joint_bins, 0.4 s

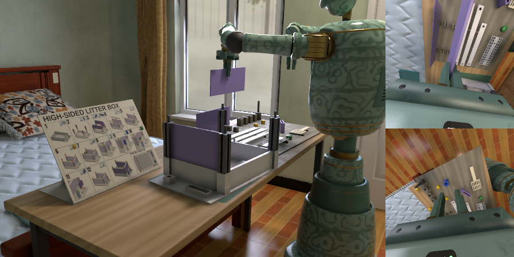R joints 112 46 -97 98 -115 114 -75, 481 -234 1133, 0 1 -100, -100 0 0, 24. L joints 98 39 -82 83 134 -124 7, 540 238 1115, 1 0 -100, -99 -17 -1, 5. Torso joints 376. Base. Camera -746 1544 1265, 75 -62 -23, -64 -77 0

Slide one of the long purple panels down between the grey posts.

128 128 128 128 128 128 128 56 136 176 128 160 144 116 120 0 128 128 128 128
